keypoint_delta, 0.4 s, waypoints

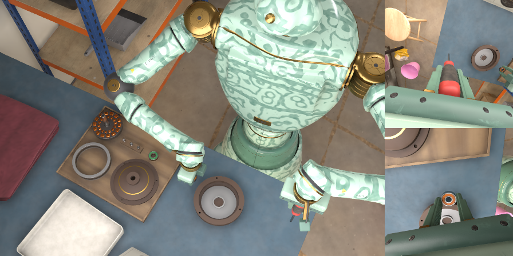R -54 1472 542, 0 100 1, 39 0 92, 30. L 234 1223 360, 0 100 0, -92 0 40, 29. Base. Camera 1545, -3 90 44, 100 4 0

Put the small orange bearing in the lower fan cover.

R580501437511500524488501471 L501500500508499496489499504 B500500500
